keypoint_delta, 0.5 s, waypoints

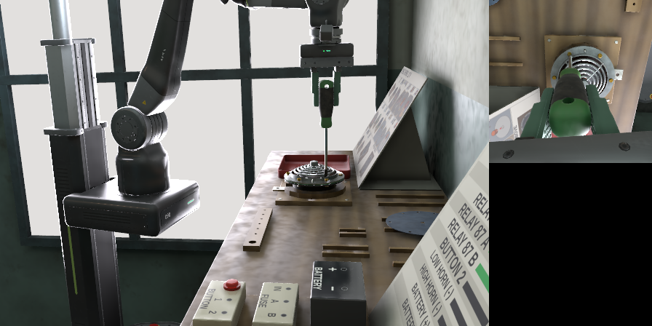R 171 148 1184, 0 100 0, -100 0 4, 31. Base. Camera 378, -1 23 97, 100 4 0

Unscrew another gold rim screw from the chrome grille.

R503500498467500467534500537 B500500500
